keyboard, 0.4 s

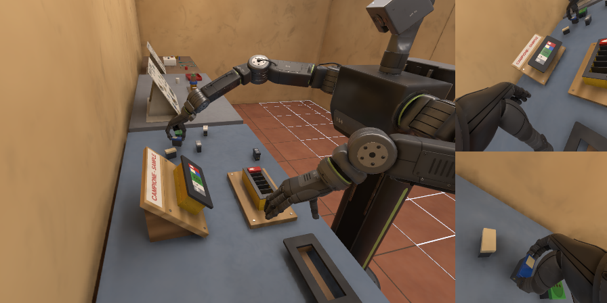R -201 489 921, -1 100 0, -99 -1 15, 39, tips 13 14 104, 20 65 105, 5 65 105, -8 33 49, -17 33 44. L 154 368 372, 0 100 0, 99 0 -15, 81, tips 13 10 103, 18 -89 104, 3 -90 105, -11 -90 102, -24 -88 86. Base. Camera 539, 2 51 86, 100 -4 0

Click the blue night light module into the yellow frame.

R> d28 r48 s12 q1 x15
